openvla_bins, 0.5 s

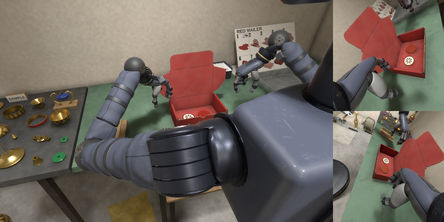R 338 -91 818, 13 82 55, -98 2 19, 28, tips 15 17 124, 15 76 126, 6 44 74, -10 40 67, -21 39 60. L -19 -50 825, 7 76 64, -62 54 -57, 69, tips 16 -5 124, 24 -88 125, 6 -89 126, -10 -40 66, -21 -39 60. Base. Camera 1444, -4 -78 -62

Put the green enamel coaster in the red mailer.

128 128 128 128 128 128 75 128 128 128 128 128 128 128 128 128 128 128 128 128 128 128 38 139 123 128 138 137 183 128 128 128 128 128 128 128 128 128 128 128 128 128 128 128 128 128 128
